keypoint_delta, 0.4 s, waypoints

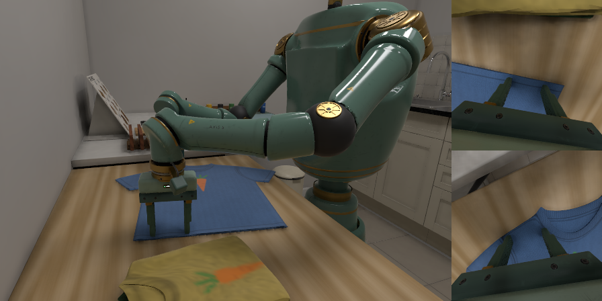R -180 332 910, 0 100 0, 98 0 18, 60. L -113 332 532, -1 100 0, -98 -1 -18, 60. Base. Camera 347, 0 29 96, 100 -2 0

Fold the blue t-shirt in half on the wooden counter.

R500506499507501503493501500 L500506500508499501496499499 B500500500
